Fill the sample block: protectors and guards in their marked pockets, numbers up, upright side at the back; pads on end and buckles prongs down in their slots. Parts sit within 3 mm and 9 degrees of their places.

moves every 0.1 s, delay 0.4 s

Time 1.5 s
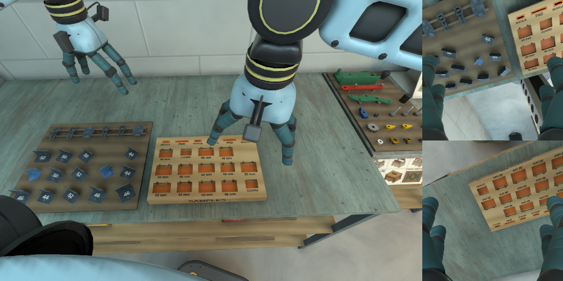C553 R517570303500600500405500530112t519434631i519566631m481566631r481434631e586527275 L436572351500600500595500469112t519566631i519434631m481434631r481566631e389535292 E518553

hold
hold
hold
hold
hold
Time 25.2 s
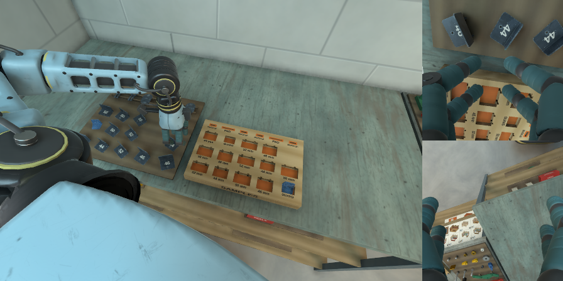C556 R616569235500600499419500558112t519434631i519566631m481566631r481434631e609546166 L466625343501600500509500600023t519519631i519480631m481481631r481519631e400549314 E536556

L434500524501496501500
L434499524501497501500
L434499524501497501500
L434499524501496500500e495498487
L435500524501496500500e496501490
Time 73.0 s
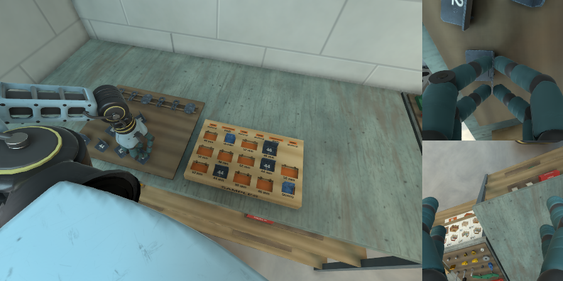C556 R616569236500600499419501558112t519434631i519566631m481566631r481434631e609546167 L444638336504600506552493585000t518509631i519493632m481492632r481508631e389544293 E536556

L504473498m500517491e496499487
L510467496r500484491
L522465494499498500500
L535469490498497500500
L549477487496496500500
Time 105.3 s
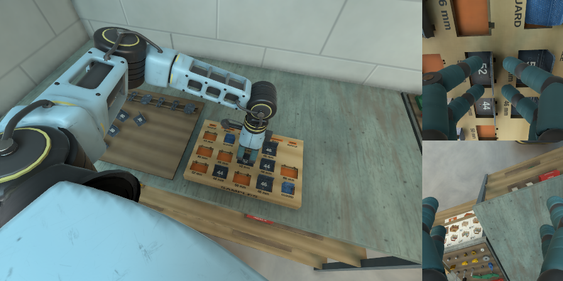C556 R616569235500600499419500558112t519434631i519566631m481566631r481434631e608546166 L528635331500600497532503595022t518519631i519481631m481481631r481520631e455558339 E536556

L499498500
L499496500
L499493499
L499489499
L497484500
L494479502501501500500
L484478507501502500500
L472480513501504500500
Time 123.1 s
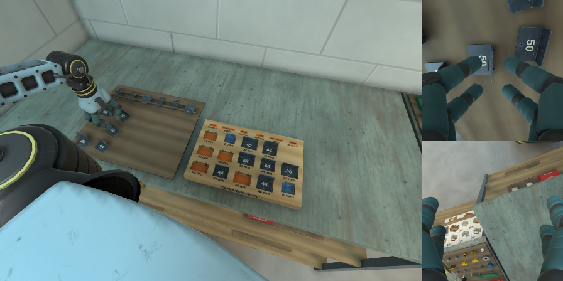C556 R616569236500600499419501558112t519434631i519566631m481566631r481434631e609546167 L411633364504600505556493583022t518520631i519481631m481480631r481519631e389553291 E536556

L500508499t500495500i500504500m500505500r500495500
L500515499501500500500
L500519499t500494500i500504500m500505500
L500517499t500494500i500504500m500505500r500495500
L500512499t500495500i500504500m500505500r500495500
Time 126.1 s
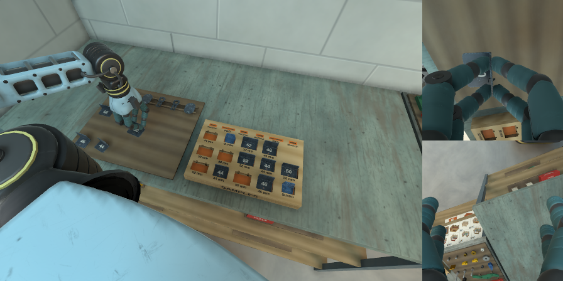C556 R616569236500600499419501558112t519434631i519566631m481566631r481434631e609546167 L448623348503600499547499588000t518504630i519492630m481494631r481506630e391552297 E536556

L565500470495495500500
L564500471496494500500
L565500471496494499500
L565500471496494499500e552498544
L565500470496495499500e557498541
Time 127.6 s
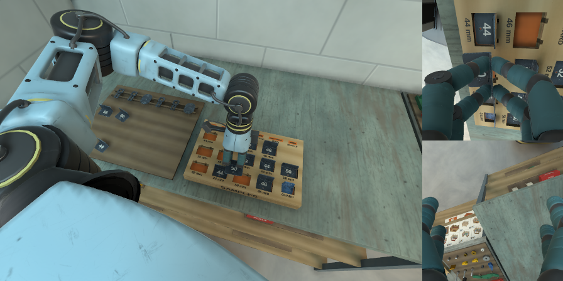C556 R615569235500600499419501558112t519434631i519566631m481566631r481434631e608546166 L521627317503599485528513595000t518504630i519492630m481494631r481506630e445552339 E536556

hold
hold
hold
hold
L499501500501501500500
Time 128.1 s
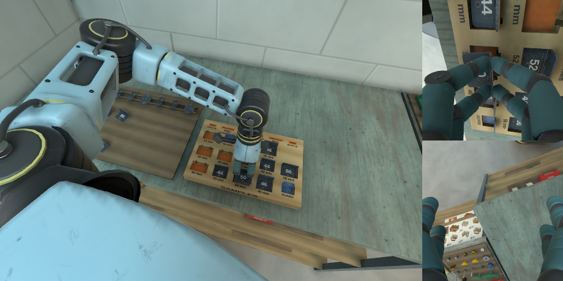C556 R616569235500600499419500558112t519434631i519566631m481566631r481434631e608546166 L524633316504599484527514595000t518504630i519492630m481494631r481506630e450555340 E536556

L499502500501502500500
L499504500501502500500
L499505500
L498504500
L497503501t500490495m500518489
L497502501500501500500
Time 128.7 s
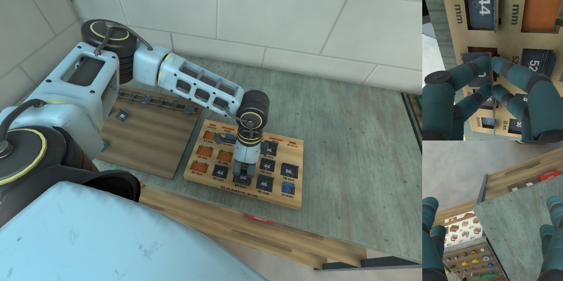C556 R616569235500600499419500558112t519434631i519566631m481566631r481434631e608546166 L524634316504599485529513595000t518504630i519492630m481494631r481506630e451556340 E536556

L497501502
L498501502500501502500
L500501502500501504500
L501502503501501505500
L502502503503501504500
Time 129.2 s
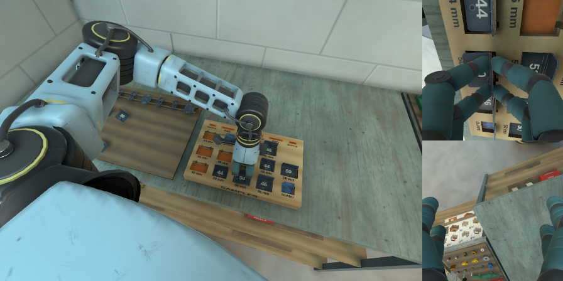C556 R616569235500600499419500558112t519434631i519566631m481566631r481434631e608546166 L523635316503599485530513595000t518504631i519492630m481494630r481506630e450556339 E536556

L500502499510500501500
L499502496515499499500e510492501
L499501496514499498500
hold
L499500499504500499500
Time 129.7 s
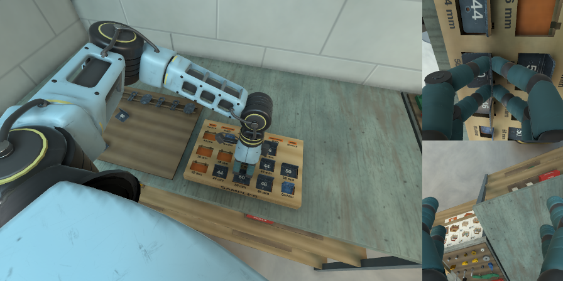C556 R616569235500600499419500558112t519434631i519566631m481566631r481434631e608546166 L524636317498599488530511595000t518504631i519492630m481493630r481506630e454556340 E536556

hold
hold
hold
hold
hold
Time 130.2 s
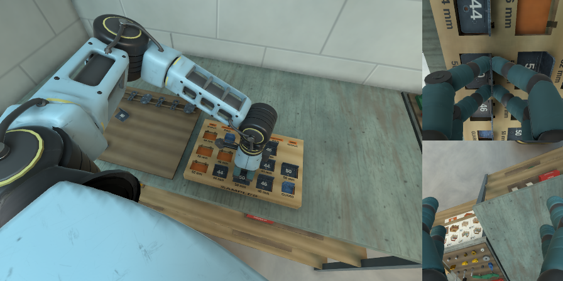C556 R616568235500600499419500558112t519434631i519566631m481566631r481434631e609546167 L524636317500600501530499595000t518504631i519492630m481494630r481506630e456554340 E536556

L499500500
L499501500
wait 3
Lt500492496i500513493m500514493r500488493
Lt500497499i500505498m500505498r500496498
L499499500t500501500i500499500m500499500r500501500
Lt500503500i500497500m500497500r500503500
Lt500505500i500495500m500495500r500505500
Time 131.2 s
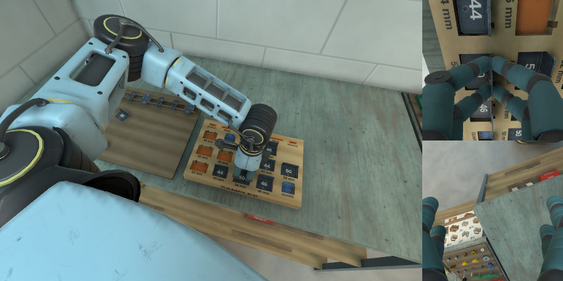C556 R616568235500600499419500558112t519434631i519566631m481566631r481434631e609546167 L524636317500600501530499595000t518504631i519492630m481493630r481506630e456554340 E536556

Lt500515500i500487500m500487500r500513500
Lt500513500i500489500m500489500r500511500
Lt500509500i500494500m500493500
Lt500502500r500503500
hold
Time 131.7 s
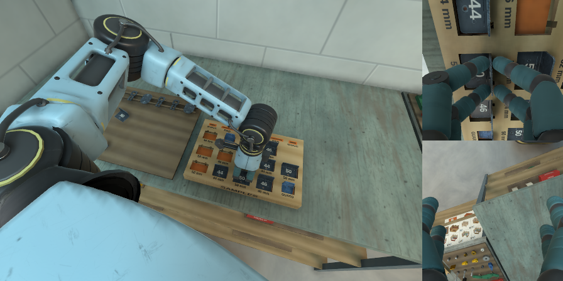C556 R616568235500600499419500558112t519434631i519566631m481566631r481434631e608546167 L524636317500600501530499595015t518514631i519483631m481485631r481514631e456554340 E536556

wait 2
L499499500
L499498500
L499496500
L499493500
L499489500
L498483500
L495478501
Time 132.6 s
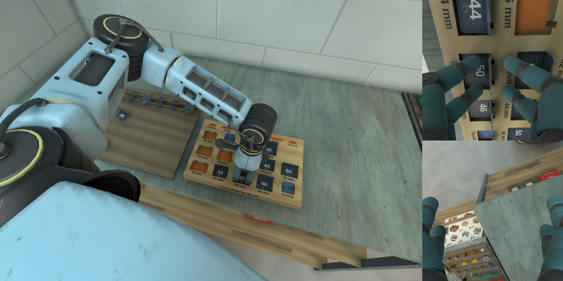C556 R616568235500600499419500558112t519434631i519566631m481566631r481434631e608546167 L524636317500600501530499595023t518519631i519480630m481481631r481519631e456554340 E536556

L486477507500501500500
L474478514500502500500
L461484522501503500500
L450489529501504500500
L443495533501505500500
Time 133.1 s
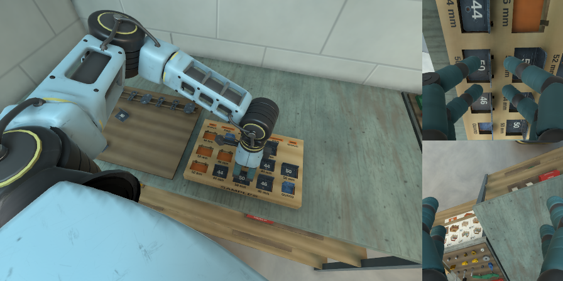C556 R616568235500600499419500558112t519434631i519566631m481566631r481434631e608546167 L523630317500600501530499595023t518519631i519480630m481481631r481519631e453551340 E536556

L439498535501505500500
L437499535501505500500e435500473
L437500535501505500500e437500468
L437500535501505500500
L437500536501505500500
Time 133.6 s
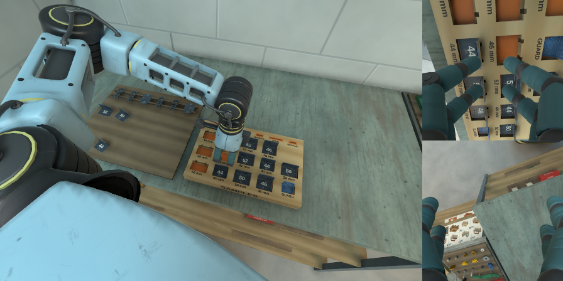C556 R616568235500600500419500558112t519434631i519566631m481566631r481434631e609546166 L504625329501600502535498594023t518519631i519480630m481481631r481519631e430549336 E536556

L436500536501505500500
L436500537501505500500
L436500537502505500500
L436500536502505500500
L436500536502505500500
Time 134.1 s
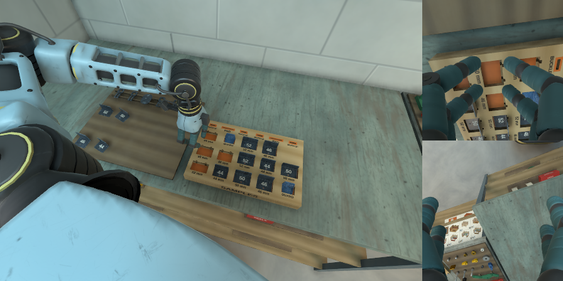C556 R616569235500600499419500558112t519434631i519566631m481566631r481434631e609546166 L482625342502600502541497591023t518519631i519480630m481481631r481519631e407550321 E536556

L436500536502505500500e484504474
L437500537501506501500e488505480
L437500536501505501500
L437501536501505500500
L437502536502505500500
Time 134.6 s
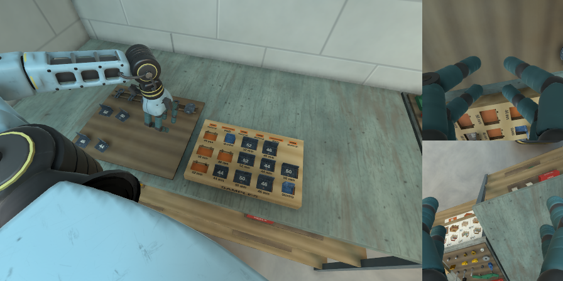C556 R616569236500600499419500558112t519434631i519566631m481566631r481434631e609546167 L455625358504600504548495588023t518519631i519480630m481481631r481519631e396552307 E536556

L439505535502505500500
L443509532502505501500
L454514527
L465518520502503501500
L478518513
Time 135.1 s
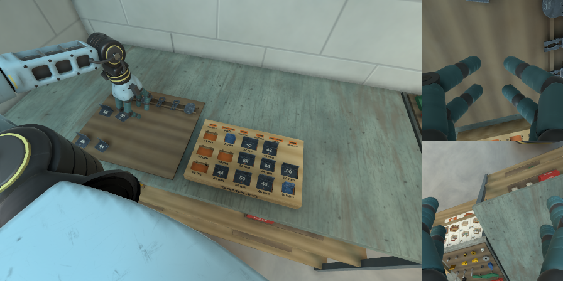C556 R616569236500600499419500558112t519434631i519566631m481566631r481434631e609546167 L432626371505600504554494584023t518519631i519480630m481481631r481519631e394553304 E536556

L487516507
L495510503
hold
L500501499500500500500
L500500499
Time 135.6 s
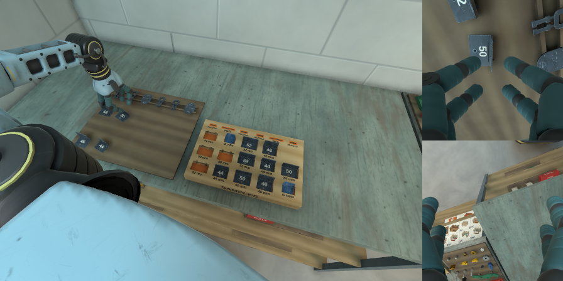C556 R616568236500600499419501558112t519434631i519566631m481566631r481434631e609546166 L416632380505600505558493581023t518519631i519480630m481481631r481519631e396552307 E536556

hold
hold
hold
hold
L501499499
L501498498
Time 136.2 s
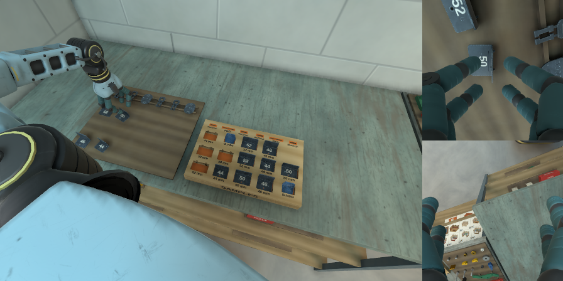C556 R616568236500600499419501558112t519434631i519566631m481566631r481434631e609546166 L416634381504600505558493581023t518519631i519480630m481481631r481519631e397552308 E536556

hold
hold
L501499499
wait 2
L500507500t500495500i500503500m500504500r500496500
L499515500501499500500
L499518500t500495500i500503500m500504500
L499517500t500495500i500503501m500504501r500496501
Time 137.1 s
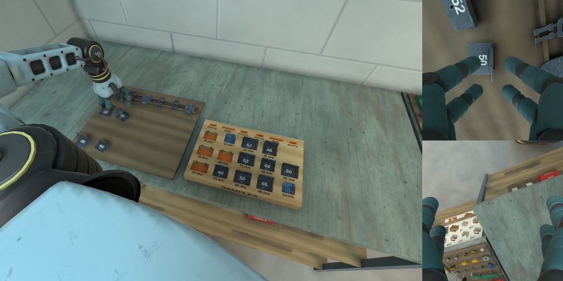C556 R616568236500600499419501558112t519434631i519566631m481566631r481434631e609546166 L416634381504600505558493581023t518519631i519480630m481481631r481519631e397552308 E536556

Lt500495500i500503500m500504500
L500505499t500495500i500504500m500505500r500496500
Lt500495500i500505500m500506500r500495500
Lt500495500m500505500r500494500
Lt500495500i500504500m500505500r500495500
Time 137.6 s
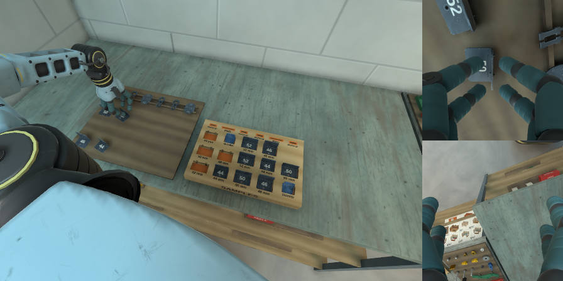C556 R616568235500600499419501558112t519434631i519566631m481566631r481434631e609546166 L416640381504600506557493582012t518512631i519484631m481486631r481514631e398552310 E536556

Li500504500m500505500r500495500
Li500504500r500495500
Lt500497499i500503499m500504498r500496498
L500497499t500493496i500510495m500511494r500489494
L500495499t500488493i500516491m500518490r500483490
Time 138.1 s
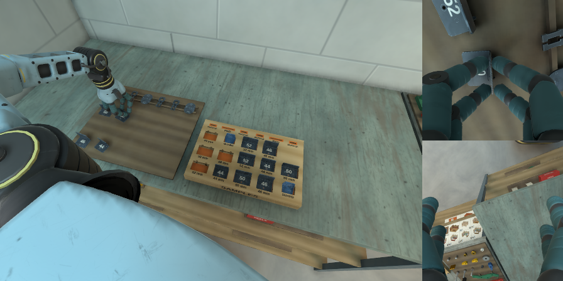C556 R616568235500600499419501558112t519434631i519566631m481566631r481434631e609546166 L416640381504600506557493582000t518505631i519489631m481492631r481508631e398552310 E536556

L500488499t500488493i500518490m500519489r500481489
L501482499i500517491r500482490
L504472497e494503489
L509466494499499500500m500518490
L521465488498497500500
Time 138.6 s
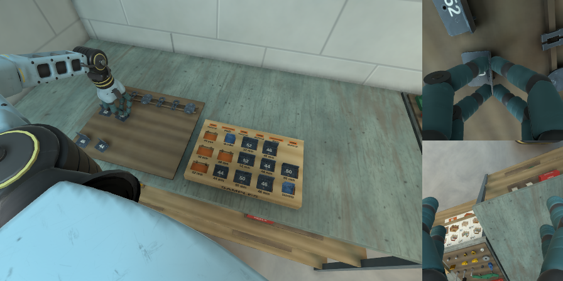C556 R616568235500600499419501558112t519434631i519566631m481566631r481434631e609546166 L416639381504600506557493582000t518503630i519491630m481494631r481506631e398552310 E536556

L533468482497496500500
L546477476496495500500
L554485471495494501500
L560493468494493500500
L562497467494492500500
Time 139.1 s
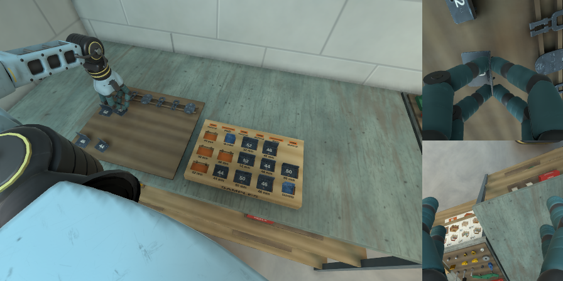C556 R616568236500600499419501558112t519434631i519566631m481566631r481434631e609546167 L420628379504600505555493583000t518503630i519491630m481494631r481506631e395553305 E536556

L563499466494492500500
L563500466494492500500
L563500465494493500500
L564500465494493500500
L564500465494493500500
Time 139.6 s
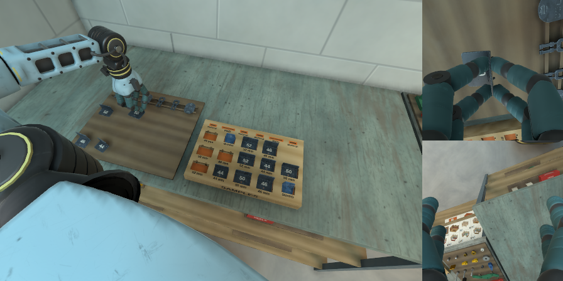C556 R616569236500600499419501558112t519434631i519566631m481566631r481434631e609546167 L442623368503600500548499588000t518503630i519491630m481494631r481506631e397551308 E536556

L564500466494492499500
Re499500500 L563500466494492499500e533494532
L562501466494492499500
L557505468495493500500
L551511472495494500500
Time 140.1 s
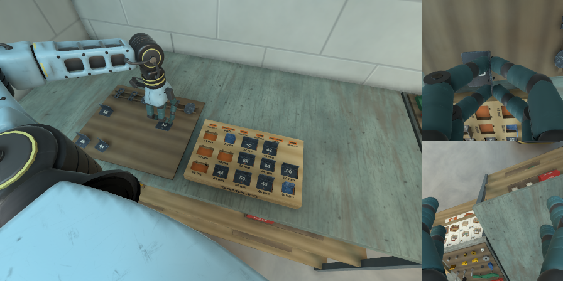C556 R616569235500600499419501558112t519434631i519566631m481566631r481434631e609546167 L470623353503600492537506593000t518503630i519491630m481494631r481506631e405551319 E536556

L538519478496495500500
L526524485
L514523491
L506518495
L502511498
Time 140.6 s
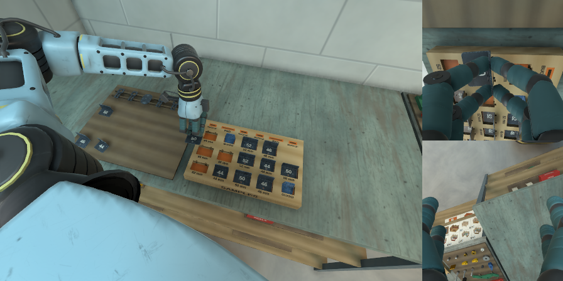C556 R616569235500600499419501558112t519434631i519566631m481566631r481434631e609546166 L492626342503599486529513595000t518503630i519491630m481494631r481506631e419549331 E536556

hold
hold
hold
L499500499
hold
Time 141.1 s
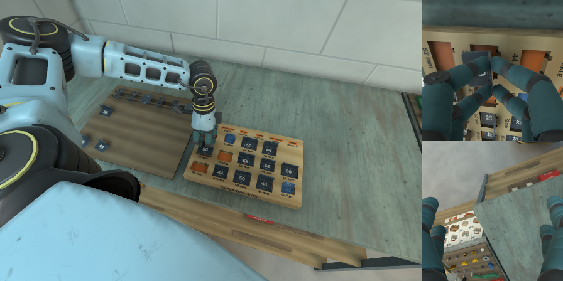C556 R616569235500600499419501558112t519434631i519566631m481566631r481434631e609546166 L496633340504599484527514595000t518503630i519491630m481494631r481506631e424551333 E536556

Lt500490495
hold
hold
L498500500
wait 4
L500500500499503499500
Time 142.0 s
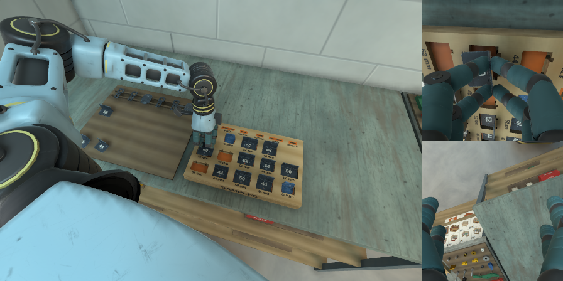C556 R616569235500600499419500558112t519434631i519566631m481566631r481434631e609546166 L496633340504599485527514595000t518503630i519491630m481494631r481506631e424551333 E536556

L501501501499507499500
L500503501499507499500
L500504500
L499504500
L498503500
L497502500
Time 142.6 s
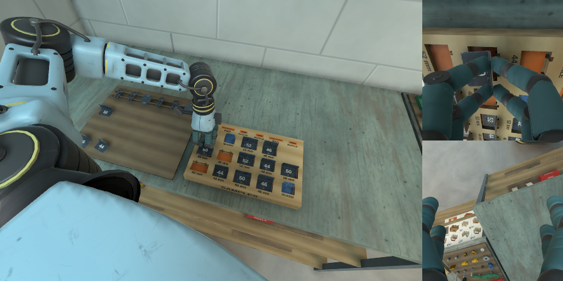C556 R616569235500600499419500558112t519434631i519566631m481566631r481434631e609546166 L496634340504599483532515594000t518503630i519491630m481494631r481506631e424551333 E536556

L497502501499501500500
L499502501499501502500
L501502502500501504500
L501502503501501505500
L501502503503501505500
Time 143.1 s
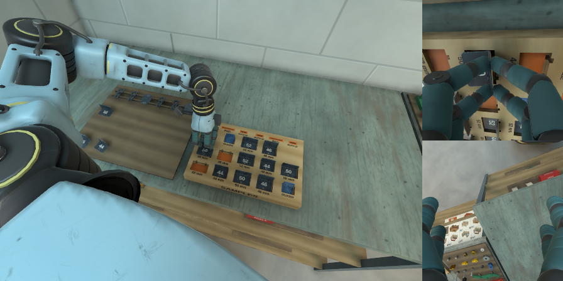C556 R616569235500600499419500558112t519434631i519566631m481566631r481434631e609546166 L495635340504598483534515593000t518503630i519491630m481494631r481506631e424552333 E536556

L500502499510500502500
L499502496516499499500m500519489
L499501495514499497500
L499500497509500498500
hold
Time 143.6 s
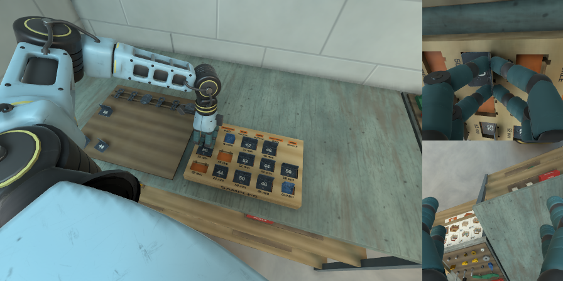C556 R616569235500600499419500558112t519434631i519566631m481566631r481434631e608546166 L496636341498599488534512593000t518503630i519491630m481494631r481506630e427552335 E536556

hold
hold
hold
Lt500493496i500513494m500515492r500486493
Lt500497499i500504498m500505498r500495498
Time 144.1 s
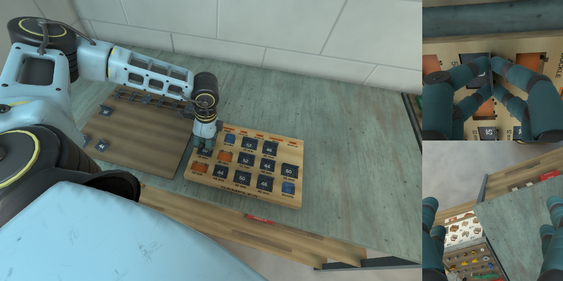C556 R616569235500600499419500558112t519434631i519566631m481566631r481434631e609546166 L496636341500600498534502594000t518503630i519491630m481494631r481506630e426552334 E536556

Lt500501500i500499500m500499500r500501500
Lt500503500i500497500m500497500r500503500
Lt500505500i500495500m500495500r500505500
Lt500515500i500487500m500487500r500513500
Lt500513500i500489500m500489500r500511500
Lt500509500i500495500m500492500r500507500
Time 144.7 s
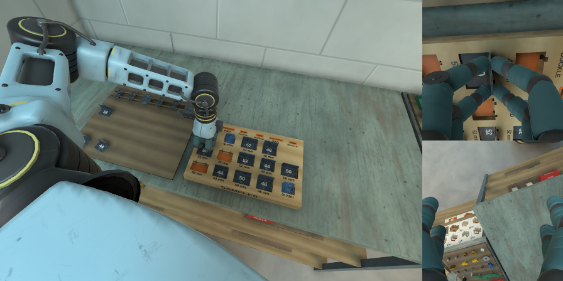C556 R616569235500600499419500558112t519434631i519566631m481566631r481434631e609546166 L496636341500600498534501594001t518506630i519489630m481491631r481509631e426551334 E536556

Lm500497500
Li500502501
hold
hold
L500498499
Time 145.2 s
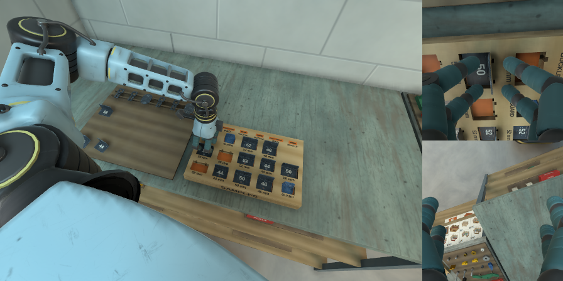C556 R616569235500600499419500558112t519434631i519566631m481566631r481434631e609546166 L496636341500600498534501594023t518519631i519480631m481481631r481519631e426551334 E536556

hold
L499496499
L499493500e499496500
L499489500e497495499
L498484500e496493499
L495479500
L485476500
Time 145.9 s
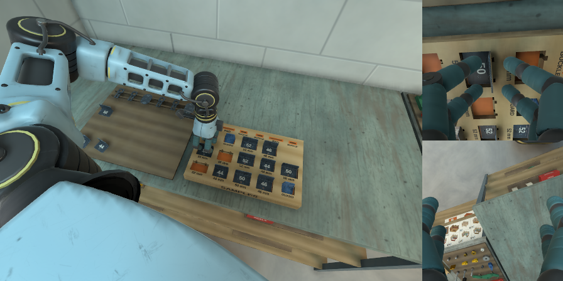C556 R616569235500600499419500558112t519434631i519566631m481566631r481434631e609546166 L496635341500600498534502594022t518519631i519481631m481481631r481519631e425551333 E536556

L472478501501501499500
L456483502501503499500
L443489503501504499500
L434495503502504500500
L430498503502504500500
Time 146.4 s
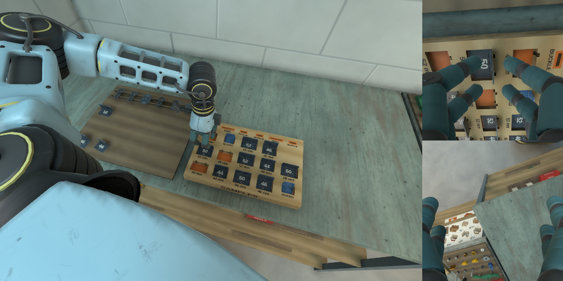C556 R616569235500600499419500558112t519434631i519566631m481566631r481434631e608546166 L492627341501600499534501594022t518519631i519481631m481481631r481519631e419549330 E536556

L429500503502504500500
L428500503502504500500e460512436
L427500503502504500500
L427500503502504500500
L427500503502504500500
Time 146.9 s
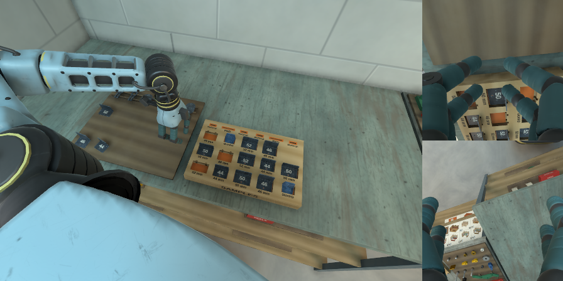C556 R616568235500600499419500558112t519434631i519566631m481566631r481434631e609546166 L465625343502600501540498592022t518519631i519481631m481481631r481519631e399552311 E536556

L427500503502504500500e486504444
L427501503502504500500e491502451
L427502503502504500500e494501456
L430505503502504500500e497501465
L435509503502504501500e499503474
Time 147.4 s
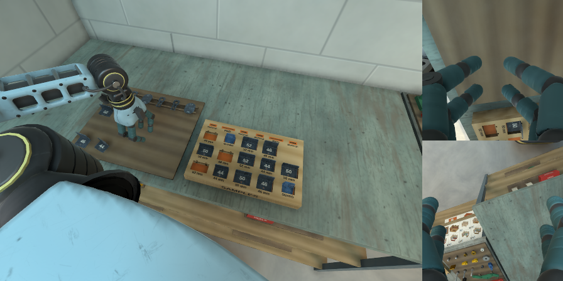C556 R616569236500600499419500558112t519434631i519566631m481566631r481434631e609546167 L439625344504600503544495590022t518519631i519481631m481481631r481519631e388555286 E536556

L447515502502503501500
L459520502502502501500
L474519501
L486516500501501501500
L494510500
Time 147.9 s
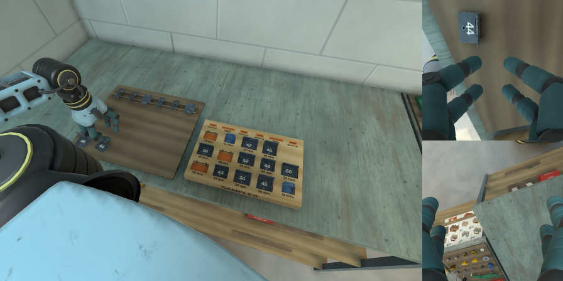C556 R616569236500600499419500558112t519434631i519566631m481566631r481434631e609546167 L411628346505600506549493587022t518519631i519481631m481481631r481519631e386556272 E536556

hold
L500502499500500500500
L500500499
hold
hold
